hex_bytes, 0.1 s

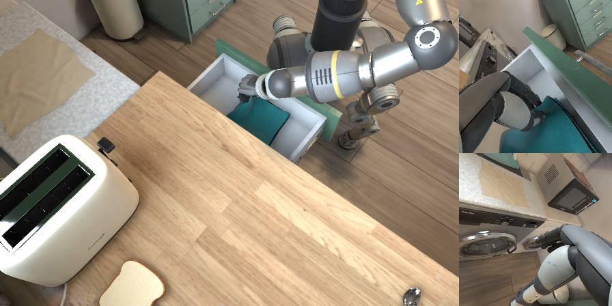R -158 581 932, -1 100 0, -100 -1 -9, 81, tips 13 -10 103, 18 89 104, 3 89 105, -11 90 102, -24 88 86. L 37 877 608, 0 100 9, 77 5 -63, 1, tips 13 -35 103, 17 -49 105, 3 -48 104, -11 -44 102, -23 -46 92. Camera 1696, -3 90 43, 100 4 0

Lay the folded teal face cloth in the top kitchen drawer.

8008008008008008000008008008008008008008008008008008008008008008008017F38317EB7F3801FFF800800800800800800800800800800800800800800800
